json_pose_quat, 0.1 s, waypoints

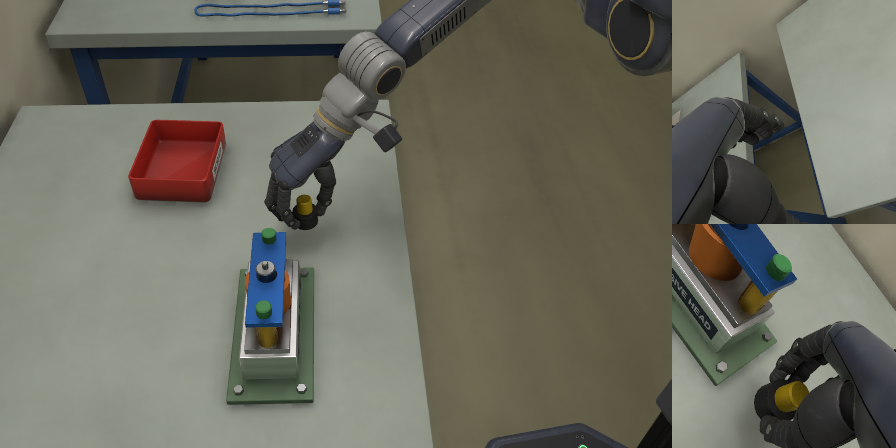R 466 -332 79, -1 0 -100, 97 25 -1, 27, tips 15 24 124, 24 66 125, 5 66 126, -10 43 56, -22 41 50. L 413 302 276, 0 0 -100, -100 0 0, 96, tips 15 12 123, 21 -106 124, 4 -106 125, -13 -107 122, -28 -104 102. Base. Camera 540 358 760, -12 -69 -71, -98 18 -1
{"right": {"position": [0.466, -0.332, 0.079], "rotation": [0.006, -0.612, -0.790, 0.004], "gripper": 0.027, "thumb": [0.015, 0.024, 0.124], "index": [0.024, 0.066, 0.125], "middle": [0.005, 0.066, 0.126], "ring": [-0.010, 0.043, 0.056], "little": [-0.022, 0.041, 0.050]}, "left": {"position": [0.413, 0.302, 0.276], "rotation": [0.000, 0.707, -0.707, 0.000], "gripper": 0.096, "thumb": [0.015, 0.012, 0.123], "index": [0.021, -0.106, 0.124], "middle": [0.004, -0.106, 0.125], "ring": [-0.013, -0.107, 0.122], "little": [-0.028, -0.104, 0.102]}, "base": [0.000, 0.000, 0.000]}

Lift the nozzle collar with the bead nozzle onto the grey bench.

{"right": {"position": [0.464, -0.339, 0.066], "rotation": [0.003, -0.666, -0.746, 0.003], "gripper": 0.012, "thumb": [0.015, 0.050, 0.116], "index": [0.022, 0.053, 0.121], "middle": [0.006, 0.051, 0.119], "little": [-0.021, 0.041, 0.051]}, "base": [0.000, 0.000, -0.001]}
